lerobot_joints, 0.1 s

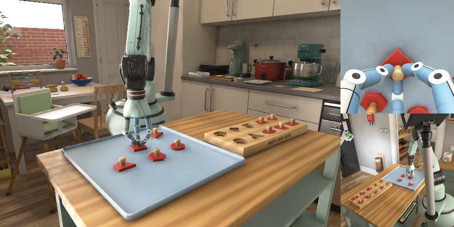R joints 35 23 117 8 34 -136, 337 -247 916, 0 0 -100, -8 100 0, 13, tips 0 -14 146, 13 8 146, -13 8 146. Torso joints 280. Base. Camera 1022 -637 1224, -76 59 -26, 61 79 0
{"j1.pos": 35.0, "j2.pos": 22.9, "j3.pos": 117.3, "j4.pos": 7.8, "j5.pos": 33.9, "j6.pos": -135.8, "grip.pos": 9, "thumb_x.pos": 0.0, "thumb_y.pos": -13.8, "thumb_z.pos": 146.2, "index_x.pos": 13.1, "index_y.pos": 7.7, "index_z.pos": 146.2, "middle_x.pos": -12.6, "middle_y.pos": 7.6, "middle_z.pos": 146.3, "t1.pos": 280.0, "forward.pos": 0.0, "left.pos": 0.0, "turn_left.pos": 0.0}

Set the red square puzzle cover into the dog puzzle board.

{"j1.pos": 35.1, "j2.pos": 22.5, "j3.pos": 117.3, "j4.pos": 7.7, "j5.pos": 34.3, "j6.pos": -135.7, "grip.pos": 0, "thumb_x.pos": 0.0, "thumb_y.pos": -3.9, "thumb_z.pos": 141.1, "index_x.pos": 0.0, "index_y.pos": 0.3, "index_z.pos": 138.9, "middle_x.pos": 0.7, "middle_y.pos": -0.9, "middle_z.pos": 138.2, "t1.pos": 280.0, "forward.pos": 0.0, "left.pos": 0.0, "turn_left.pos": 0.0}
